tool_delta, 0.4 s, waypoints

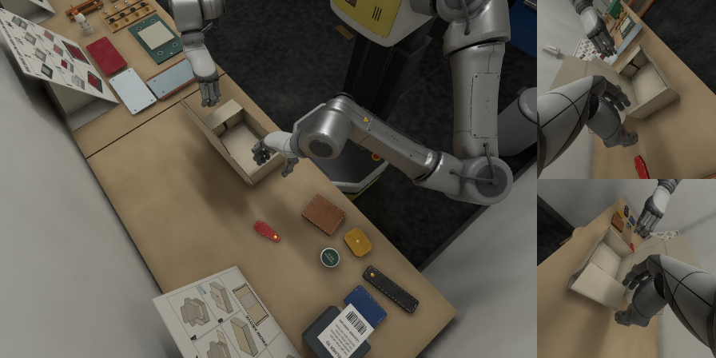R -228 697 598, -25 96 -14, 50 0 -86, 54, tips 13 16 134, 25 86 136, 7 86 135, -11 86 131. L -17 701 350, -18 96 -21, 76 0 -65, 53, tips 13 -16 134, 25 -86 135, 7 -85 135, -11 -86 131. Base. Camera 1654, -5 91 40, 100 5 0

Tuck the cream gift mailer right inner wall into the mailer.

R501497499500503501500t500500500i500501500m500500500r500500500 L500503498499503499501t500500500i500500500m500500500r500500500 B500500500
